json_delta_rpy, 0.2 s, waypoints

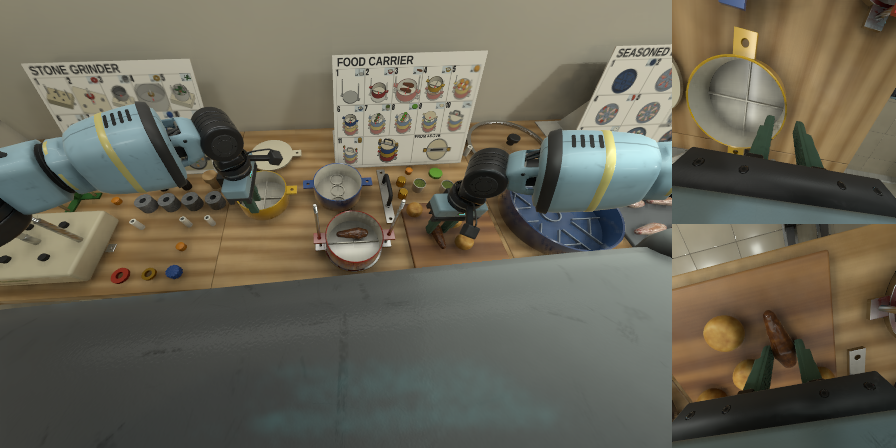R 406 -304 33, -1 5 -100, 4 100 5, 31. L 500 167 83, 0 0 -100, -100 4 0, 27. Base. Head -6 60. Camera 149 -7 556, 49 -5 -87, -10 -99 0

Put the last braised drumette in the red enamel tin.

{"right": {"position": {"x": 1.0, "y": -0.7, "z": 14.9}, "rotation": {"roll": -0.5, "pitch": -0.2, "yaw": 0.5}, "grip": 0.24}, "left": {"position": {"x": 0.3, "y": -0.3, "z": 0.1}, "rotation": {"roll": 0.3, "pitch": -0.7, "yaw": 0.3}}, "base": {"forward": -0.6, "left": 0.0, "turn_left": 0.0}, "head": {"pan": 0.1, "tilt": -0.1}}
